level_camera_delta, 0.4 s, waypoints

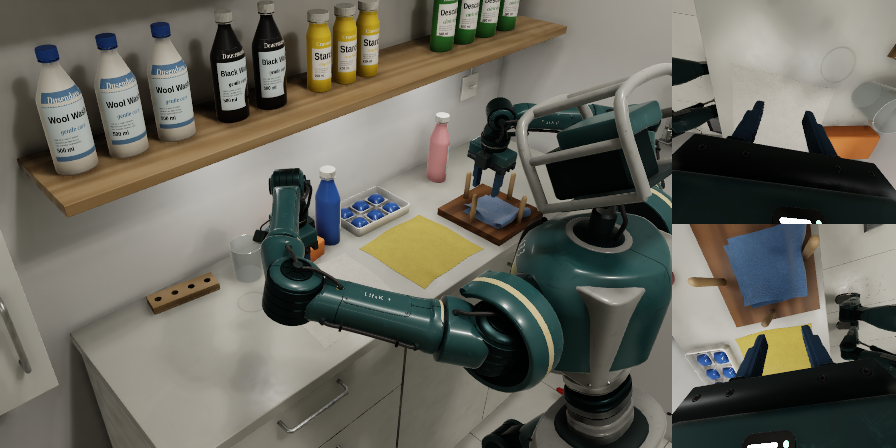R 382 764 1314, 0 99 11, 65 8 -75, 48. L -82 782 1002, 5 100 4, -60 0 80, 54. Base. Camera 916, 0 56 83, 100 0 0

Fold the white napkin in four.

R401506440494503502500 L500500500 B500500500
